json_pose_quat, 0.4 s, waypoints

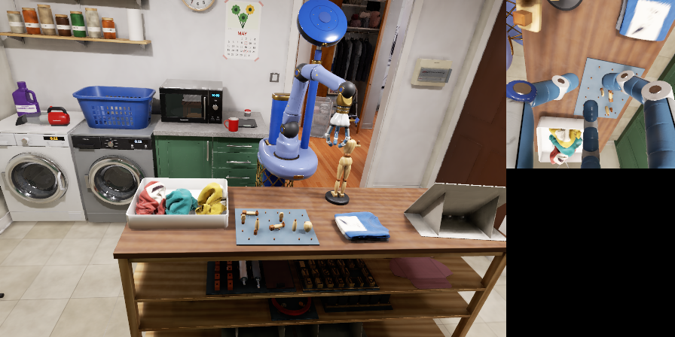R 449 114 354, 9 -5 -99, 93 -35 10, 30, tips 0 -24 145, 20 11 145, -20 12 145. Base. Camera 1718 -512 860, -88 17 -44, 15 99 7
{"arm": {"position": [0.449, 0.114, 0.354], "rotation": [0.047, 0.821, 0.568, 0.022], "gripper": 0.030, "thumb": [0.000, -0.024, 0.145], "index": [0.020, 0.011, 0.145], "middle": [-0.020, 0.012, 0.145]}, "base": [0.000, 0.000, 0.000]}

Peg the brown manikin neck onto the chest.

{"arm": {"position": [0.488, 0.039, 0.307], "rotation": [0.048, 0.870, 0.491, 0.020], "gripper": 0.027, "thumb": [0.000, -0.021, 0.146], "index": [0.018, 0.011, 0.146], "middle": [-0.019, 0.011, 0.146]}}
